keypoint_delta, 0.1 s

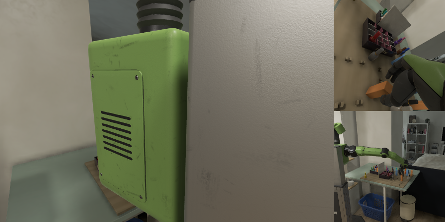R 174 390 988, -2 97 24, -100 0 -8, 40, tips 15 19 125, 24 74 125, 6 74 126, -10 40 66. Base. Camera 1310, 0 22 98, 100 0 0

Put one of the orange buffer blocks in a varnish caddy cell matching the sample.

R499504500491500500510501501t500505500i500497500m500496500r500500500 B500500500
